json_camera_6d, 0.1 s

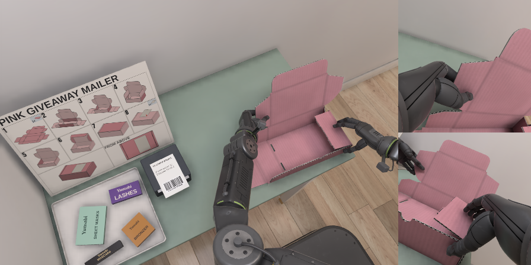R 447 17 966, -48 20 85, -33 -94 3, 71, tips 13 -3 104, 17 81 105, 3 80 105, -11 82 102, -23 81 89. L 203 -49 956, 81 -16 56, 53 63 -58, 0, tips 14 -33 103, 18 -43 105, 7 -42 104, -12 -40 102, -23 -41 92. Base. Camera 1738, 0 -41 -91
{"right": {"position": [0.447, 0.017, 0.966], "rotation": [-0.809, 0.268, -0.524, -0.333, -0.942, 0.032], "gripper": 0.071, "thumb": [0.013, -0.003, 0.104], "index": [0.017, 0.081, 0.105], "middle": [0.003, 0.080, 0.105], "ring": [-0.011, 0.082, 0.102], "little": [-0.023, 0.081, 0.089]}, "left": {"position": [0.203, -0.049, 0.956], "rotation": [0.257, -0.762, -0.595, 0.526, 0.627, -0.575], "gripper": 0.000, "thumb": [0.014, -0.033, 0.103], "index": [0.018, -0.043, 0.105], "middle": [0.007, -0.042, 0.104], "ring": [-0.012, -0.040, 0.102], "little": [-0.023, -0.041, 0.092]}, "base": [0.000, 0.000, 0.000]}

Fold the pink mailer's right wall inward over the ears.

{"right": {"position": [0.446, 0.022, 0.972], "rotation": [-0.811, 0.256, -0.526, -0.336, -0.940, 0.060], "gripper": 0.056, "thumb": [0.013, -0.002, 0.104], "index": [0.017, 0.081, 0.105], "middle": [0.003, 0.059, 0.103], "ring": [-0.011, 0.082, 0.102], "little": [-0.023, 0.083, 0.089]}, "left": {"position": [0.209, -0.037, 0.946], "rotation": [0.314, -0.689, -0.653, 0.449, 0.714, -0.537], "gripper": 0.000, "thumb": [0.018, -0.067, 0.081], "index": [0.015, -0.023, 0.094], "middle": [0.005, -0.034, 0.099], "ring": [-0.009, -0.033, 0.099], "little": [-0.023, -0.041, 0.092]}, "base": [0.000, 0.000, 0.000]}
